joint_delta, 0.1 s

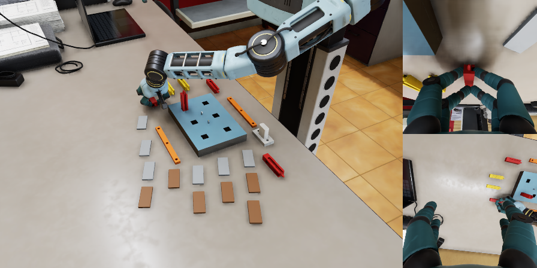R joints 102 82 -79 116 -78 109 126, 382 -360 313, 0 0 -100, 0 100 0, 112, tips 19 -66 131, 19 66 131, -19 66 131, -19 -66 131. L joints 59 -9 -79 46 -96 59 34, 476 -179 25, -10 -53 -84, 98 -18 0, 11, tips 18 12 130, 19 -15 131, -19 -4 128, -19 8 128. Torso joints 673. Camera 869 690 680, -42 -62 -66, -82 58 -2

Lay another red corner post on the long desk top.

Rt500500500r500500500 L500496500493500499497489t500496499i500508498m500503498r500496498
